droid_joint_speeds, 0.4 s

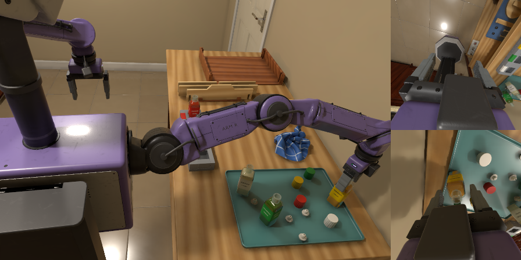R joints 150 68 -93 40 61 -90 81, 61 -853 117, 0 0 -100, -41 91 0, 66. L joints 155 -6 45 93 7 -78 72, 421 -41 249, 0 0 -100, 0 -100 0, 94. Torso joints 760. Base. Camera -415 -202 801, 74 -19 -65, -18 -98 8

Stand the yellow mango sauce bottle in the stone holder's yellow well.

[-0.06, 0.09, 0.11, -0.05, -0.06, 0.07, 0.00, 0.30, 0.00, 0.00, 0.00, 0.00, 0.00, 0.00, 0.00, 0.00, 0.000, 0.000, 0.000, 0.000]
